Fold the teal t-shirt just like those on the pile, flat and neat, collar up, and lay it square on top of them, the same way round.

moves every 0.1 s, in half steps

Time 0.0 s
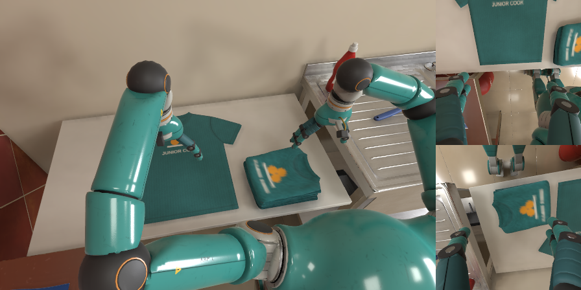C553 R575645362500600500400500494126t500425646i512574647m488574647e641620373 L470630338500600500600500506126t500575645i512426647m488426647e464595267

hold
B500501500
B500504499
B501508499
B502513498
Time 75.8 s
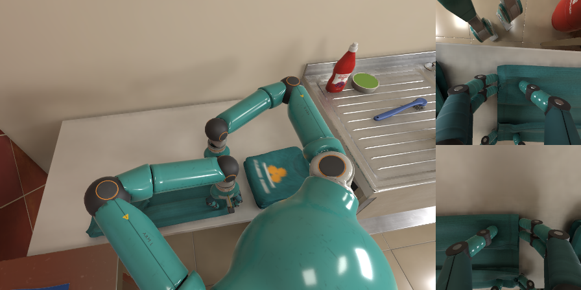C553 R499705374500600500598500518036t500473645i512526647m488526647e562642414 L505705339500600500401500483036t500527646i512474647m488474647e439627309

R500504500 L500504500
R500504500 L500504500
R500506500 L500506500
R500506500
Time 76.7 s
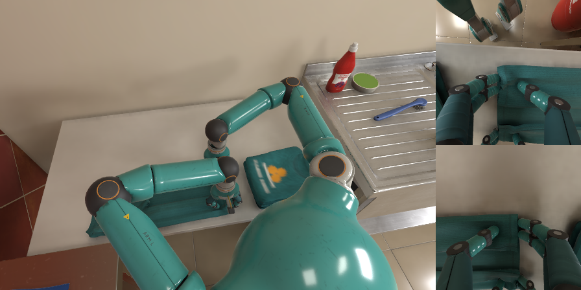C553 R499706374500600500598500518029t500477645i512523646m488523646e562643414 L505706339500600500401500483027t500523644i512478646m488478646e440628310

Rt500513496i500490497m500490497 Lt500488497i500509498m500509498
Rt500508498i500493498m500493498 Lt500493499
R500504500t500502501i500498500m500497500 L500504500t500499501i500502500m500502500
Rt500498502m500500501 Lt500502502i500500501m500500501
R500504500t500497502i500501501 Lt500503502i500499501m500499501
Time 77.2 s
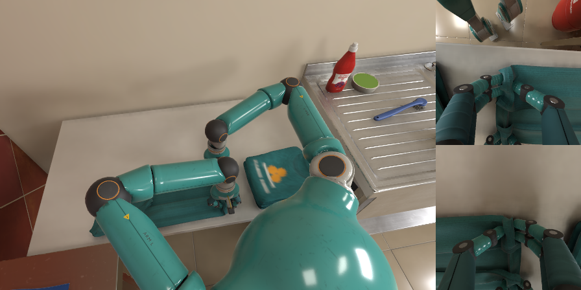C553 R499706374500600500598500518013t500486643i512516645m488516645e562643414 L505706339500600501401500483014t500515643i512484645m488484645e440628310

Ri500501501m500501501 L500504500t500504502i500499501m500499501
Rt500496502 Lm500499501
Ri500501501m500501501 Li500499501m500499501
Rt500495502i500502501m500502501 Lt500505502i500498501m500498501
Rt500493503i500503501m500504501 Lt500506502i500496501m500496501
Rt500493502 Lt500507503
Rt500492502i500502500m500504500 Lt500507503i500496501m500496501
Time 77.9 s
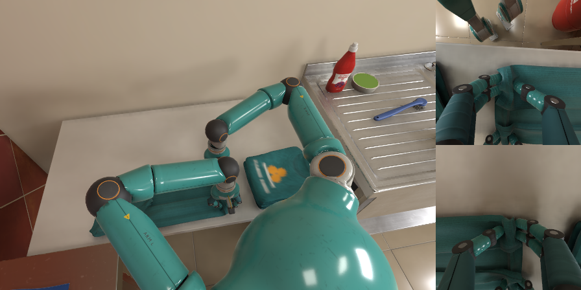C553 R499706374500600500598500518019t500483644i512520647m488519646e562643414 L505706339500600501401500483019t500517644i512481646m488481646e440628310

R500504500t500492502m500504500 Lt500508503
Rt500498501i500498499m500498499 Lt500502501i500501500m500502500
Rt500504500i500494499m500494499 L498506500t500497499i500505498m500506498
Rt500509498i500491498m500490498 L498504500t500493498i500508498m500508498
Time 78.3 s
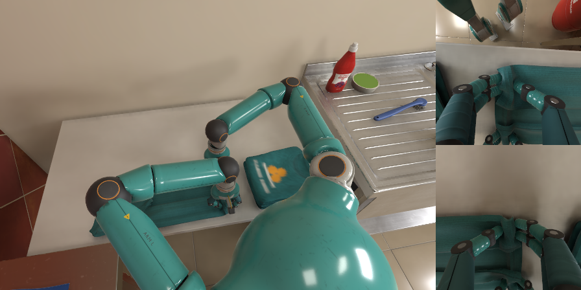C553 R499706374500600500598500518014t500485643i512516646m488516645e562643414 L505706339500600500401500483014t500515643i512484645m488484645e440628310

Rt500510497i500491497m500491497 L498504500t500493498i500507498m500507498
Rt500509498i500493498m500492498 Lt500493498i500507498m500507498
Rt500506498i500494498 L500504500t500493498i500507498m500506498
R500504500t500504499i500496499 Lm500505499
Rt500502500i500497500m500498500 Lt500496499i500504499
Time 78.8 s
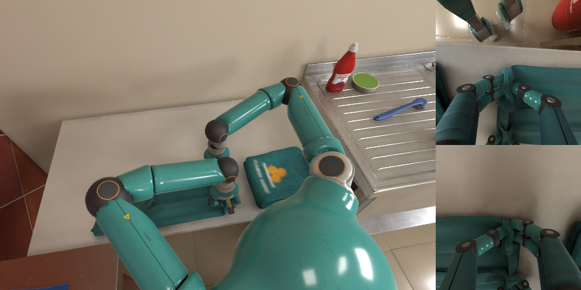C553 R499706374500600500598500518004t500490642i512511644m488511644e562643414 L505706339500600500401500483004t500510642i512489644m488488645e440628310

Rt500500501i500499501m500499501 L500504500t500498501i500502500m500503500
Rt500498502i500501501m500500501 Lt500500501i500501500m500501500
R500506502m500500501 Lt500501501i500500501
L500506500t500502501m500500501
Rt500501500i500498499m500498499 Lt500499500i500503499m500502499
R500504500i500497499m500497499 Lt500495498i500506498m500506498
Rt500505499i500494499m500494498 L500504500t500493498i500507498m500507498
R500506502500500500500t500507498i500493498m500493498 Li500507498m500507498
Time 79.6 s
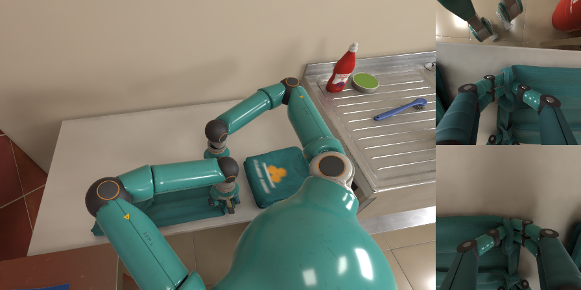C553 R499706374500600500598500518003t500491643i512511645m488510645e562643414 L505706340500600501401500483004t500510643i512489645m488489645e440628310

R502504502t500507497i500493497m500493497 Lt500493498
Rt500508497i500493497m500493497 Lt500492497i500507497m500507497
L500506500
R500506500
L500504500
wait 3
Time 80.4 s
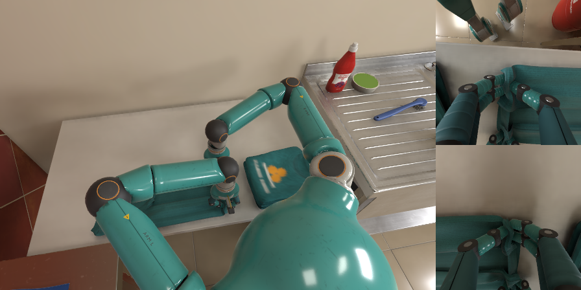C553 R499706374500600500598500518001t500492643i512510645m488510645e562643414 L505706340500600501401500483003t500509643i512489645m488489645e440628310

R500492502 L498492498
R498480502 L498480496
R494472501i500493498m500493498 L496474498
R494470499 L494470499m500508497
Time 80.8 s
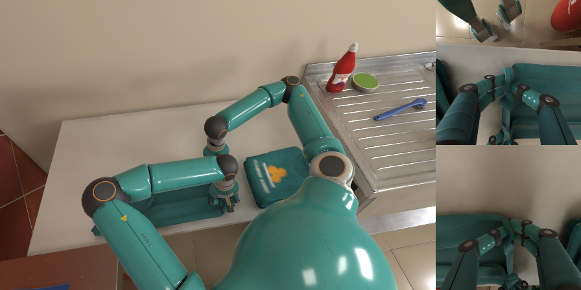C553 R498701374500600500598500518001t500492643i512510645m488509645e561641414 L504701339500600500401500483003t500509643i512490645m488489645e438625308

R490468499500502498500 L492468497500498498500
R488466499m500492497 L492466497
R484464498500500496500i500493497 L486464497500500498500
R480460498t500508496 L480460496500500496500
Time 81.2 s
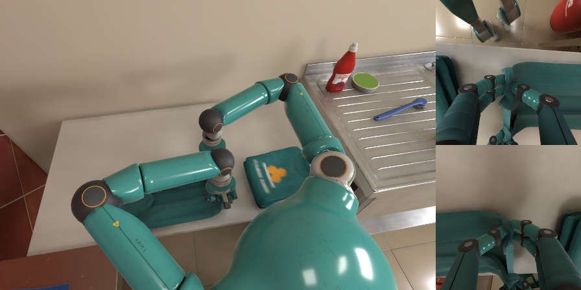C553 R495694374502600500598498517001t500491643i512509645m488509645e558638413 L502694338502600501402502482003t500509643i512490645m488489645e436623304

R478458496502500496500 L477460494502500496500
R475458494502500496500 L475460494502500496500
R471460493502500496500 L471460493500500496500e480478462
R469464493501500494500 L467462495500500496500e478482460
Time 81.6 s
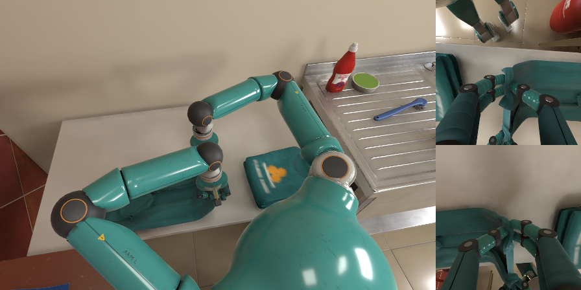C553 R490685373505600501598495517001t500491643i512509645m488509645e551634411 L496685337505600501402505482003t500509643i512490645m488489645e431619297

R467466495501500494500 L465466495500500496500
R467470495501500494500 L465470495501500494500
R467474495502500496500 L465472495501500494500
R465474493502500496500 L465476495500500496500
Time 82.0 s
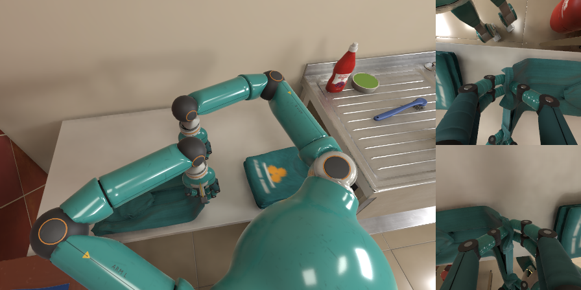C553 R482678371509600502598490517001t500492643i512509645m488509645e542631407 L488678336509600502402510482003t500509643i512490645m488490645e426618288

R465476493502500496500e461480476 L467478495500500496500
R467480493502500496500t500508497 L467480493502500496500
R469484495500500496500 L469482493502500496500
R471486495500500496500 L469486495500500496500
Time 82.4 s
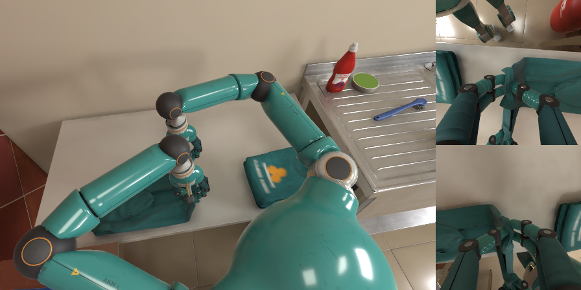C553 R475674370513599502598487517000t500492644i512509645m488509646e535628402 L481674335513599503402513483003t500509643i512490645m488490645e423618280

R471488495502500496500i500492497 L472488497500500496500
R474490497 L475490494
R484494498 L484494498500500498500
Rt500509496
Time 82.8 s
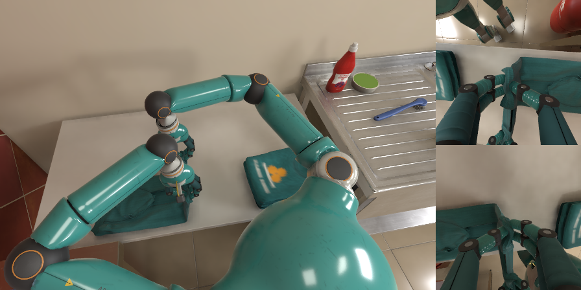C553 R471672369515599503597485517000t500492644i512509646m488509646e529627398 L477672334515599503403515483003t500509643i512490645m488490645e421619275

hold
hold
hold
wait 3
B502503500
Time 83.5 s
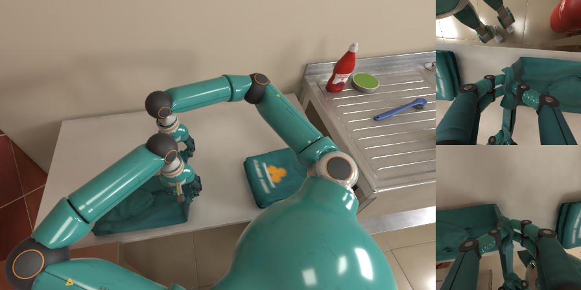C553 R471672369515599503597485517000t500492644i512509646m488509646e529627398 L477672334515599503403515482003t500509643i512490645m488490645e421619275

B506508500
R498500498500500498500 L498500498 B510514500
B513519500
B516524500
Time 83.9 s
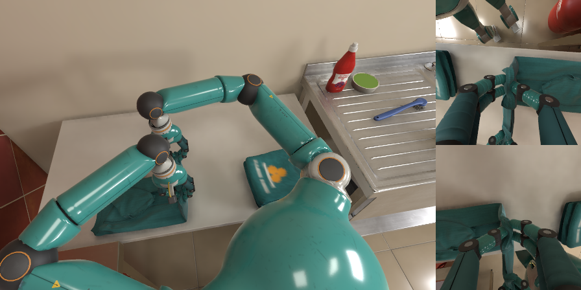C553 R464672368515599502597485517000t500492644i512509646m488509646e522627397 L470672333515599503403515483003t500509643i512490645m488490645e414619274

B520528500
B522531500
B523533500
B524534501
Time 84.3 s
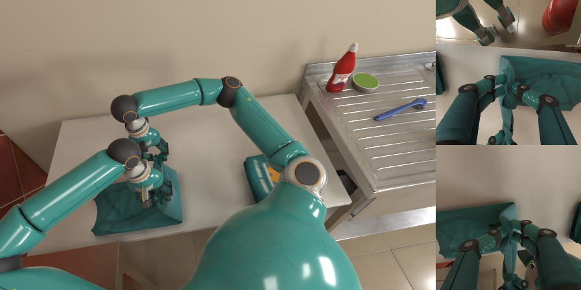C553 R446672365515599503597485517000t500492644i512509646m488509646e501627393 L452672329515599503403515482003t500509643i512490645m488490645e393619270

R500500500 B525535501
B525535500
B524533500
B522531500
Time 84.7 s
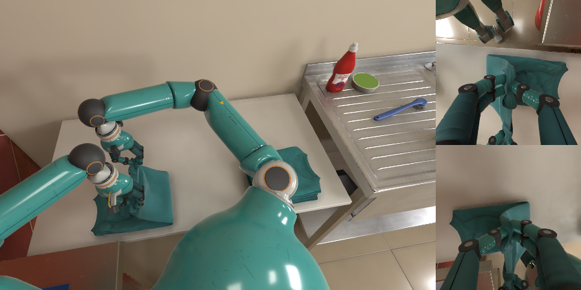C553 R429672362515599503597484517000t500492644i512509646m488509646e487627391 L435672327515599503403515482003t500509643i512490645m488490645e379619268

B520528500
B517524500
B514520500
B510515500
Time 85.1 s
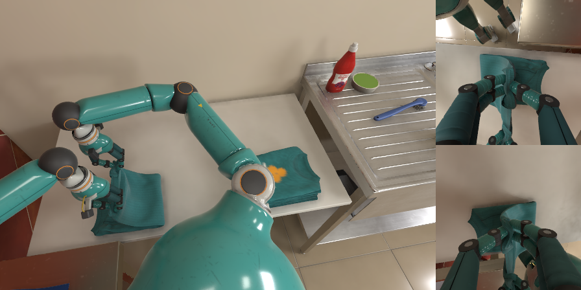C553 R416672359515599503597484517000t500492644i512509646m488509646e474627388 L422672324515599503403515482003t500509643i512490645m488490645e366619265

B506509500
B503504500
hold
hold
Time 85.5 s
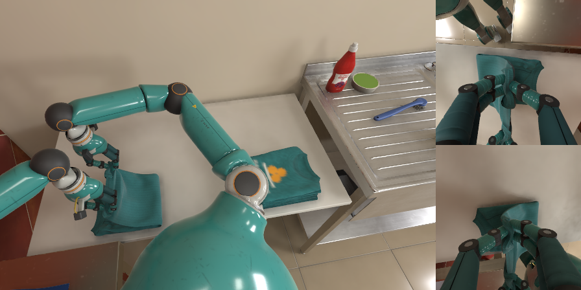C553 R413672359515599503597484517000t500492644i512509646m488509646e471627388 L419672324515599503403515482003t500509643i512490645m488490645e363619265

hold
hold
hold
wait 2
R496508500500500498500 L496510498500500498500
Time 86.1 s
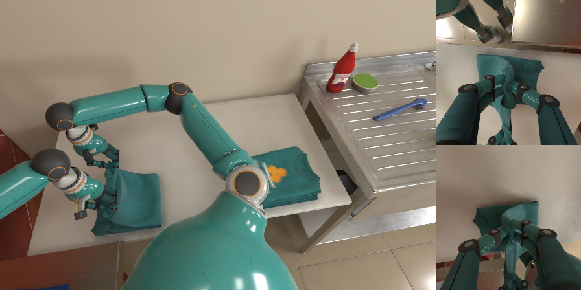C553 R413672359515599503597485517000t500492644i512509646m488509646e471627388 L419672324515599503403515482003t500509643i512490645m488490645e363619265

R490518499e491496493 L492520497
R488524497502500496500e491488489 L490524497502500496500
R488526497502500496500 L490526499502500496500
R488530497501500494500 L490528499501500494500
